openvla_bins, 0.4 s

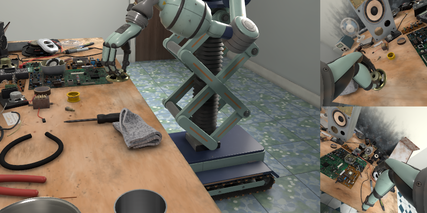R -222 -467 1349, -2 91 41, -95 10 -28, 96, tips 15 -12 123, 21 106 124, 4 106 125, -13 107 122. L -124 -108 978, -1 92 40, 76 -26 60, 28, tips 15 -26 124, 21 -69 126, 4 -69 125, -13 -63 122. Camera 404, 2 -91 -41

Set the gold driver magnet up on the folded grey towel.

128 128 128 128 128 128 255 128 128 128 128 128 128 128 128 128 128 128 128 150 152 67 129 120 125 33 128 128 128 128 128 128 128 128 128 128 128 128
